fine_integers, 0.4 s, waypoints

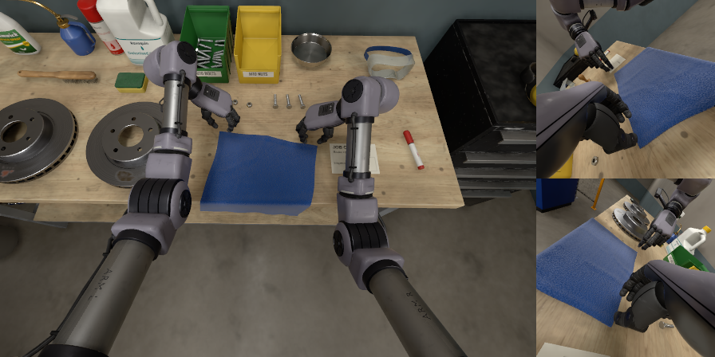R 581 -131 65, 0 0 -100, 20 98 0, 28, tips 15 25 124, 22 69 126, 5 68 125, -11 40 67, -27 37 60. L 626 140 66, 0 0 -100, 13 99 0, 28, tips 15 -25 124, 22 -69 126, 5 -68 125, -11 -40 66, -27 -37 60. Base. Camera 216 0 679, 36 0 -93, 0 -100 0
58060,-13084,6451,3105,31256,33,2797,1520,2541,12449,2239,6855,12560,500,6821,12535,-1129,4006,6661,-2696,3725,5969,62554,14030,6572,2073,31345,31,2802,1520,-2537,12448,2239,-6851,12559,500,-6827,12518,-1127,-3964,6571,-2697,-3726,5968,0,0,0

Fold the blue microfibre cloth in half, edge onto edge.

57997,-12993,1771,3112,31249,30,2792,1524,2498,12455,2242,6785,12575,500,6834,12540,-1128,4082,6607,-2715,3715,5969,62534,13935,1884,2079,31327,34,2773,1524,-2494,12456,2236,-6819,12566,500,-6790,12536,-1125,-3964,6561,-2715,-3715,5968,3,-6,0
